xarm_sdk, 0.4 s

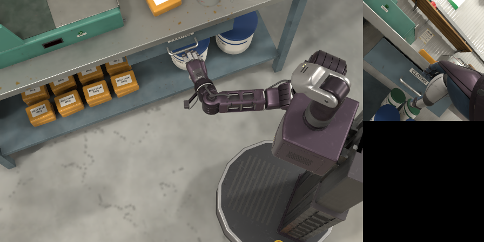R 496 -191 801, 45 -45 -77, 55 -54 64, 62, tips 13 2 105, 18 76 105, 3 76 105, -10 77 102, -23 77 91. Camera 147 504 2571, 15 -27 -95, -91 -41 -3
arm.set_servo_cartesian([495.8, -190.9, 801.4, 140.5, 0.0, 45.4])
arm.set_gripper_position(651)
arm.move_thumb(13.0, 2.1, 104.7)
arm.move_index(17.8, 76.3, 105.3)
arm.move_middle(3.5, 76.5, 105.1)
arm.move_ring(-10.4, 76.8, 102.2)
arm.move_little(-22.8, 77.3, 90.9)

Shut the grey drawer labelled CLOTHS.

finish()
